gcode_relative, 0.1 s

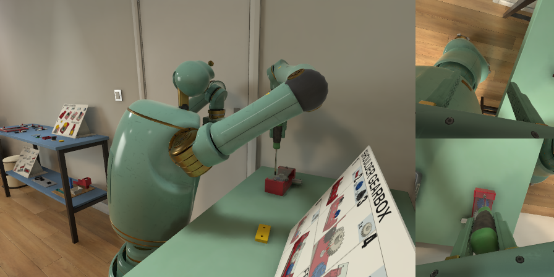R 467 -133 228, -1 -1 -100, -88 48 1, 29. L 306 61 154, 0 0 -100, 63 -78 0, 75. Base. Camera -3 -829 399, 28 93 -22, 96 -30 -2

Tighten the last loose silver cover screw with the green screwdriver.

T1 G91 G1 X0.4 Y-0.4 Z0.2 A0.0 B0.0 C12.5 S20.1
